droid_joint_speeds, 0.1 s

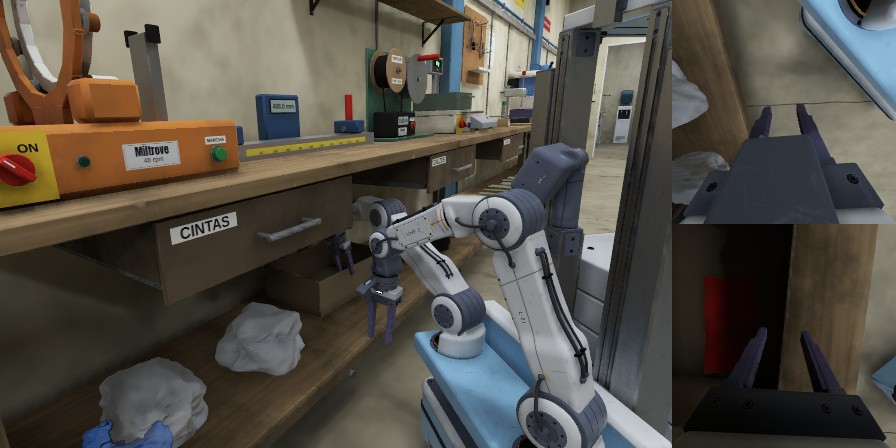R joints 64 47 61 -19 67 -99, 469 -735 136, -22 -22 -95, -67 75 -2, 50. L joints -60 14 103 -2 57 -74, 489 -169 187, 6 -6 -100, -71 70 -9, 36. Torso joints 74. Camera 715 662 707, -15 -95 -26, -99 16 -3

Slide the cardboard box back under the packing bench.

[0.12, -0.36, 0.19, 0.18, 0.03, -0.24, 0.38, 0.00, 0.00, 0.00, 0.00, 0.00, 0.00, 0.55, 0.000]
